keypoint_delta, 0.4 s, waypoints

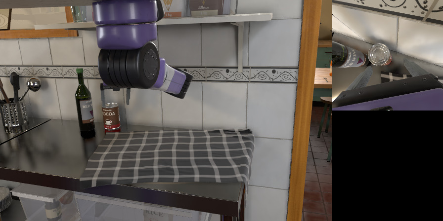R -260 397 1434, -14 92 38, 97 5 24, 102. Camera 1416, -1 30 95, 100 5 0

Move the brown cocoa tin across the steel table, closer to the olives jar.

R469507522499500501499499501
